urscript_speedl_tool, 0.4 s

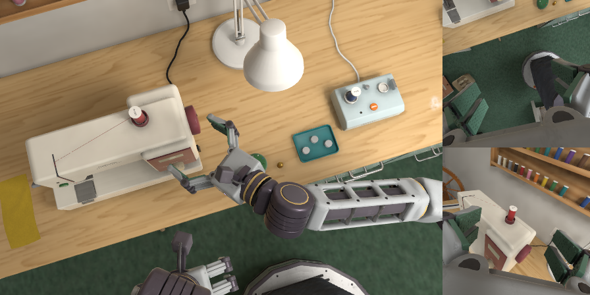R -69 792 164, -75 34 57, 60 0 80, 112. L -64 719 -88, 0 100 0, 96 0 29, 112. Camera 1201, -2 98 20, 100 2 0

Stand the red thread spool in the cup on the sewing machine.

speedl(in_tool([-0.001, 0.003, -0.015, 0.00, 0.00, 0.00]), a=5) # right
rq_move(0) # right
speedl(in_tool([0.000, 0.000, 0.000, 0.00, 0.00, 0.00]), a=5) # left
rq_move(0) # left
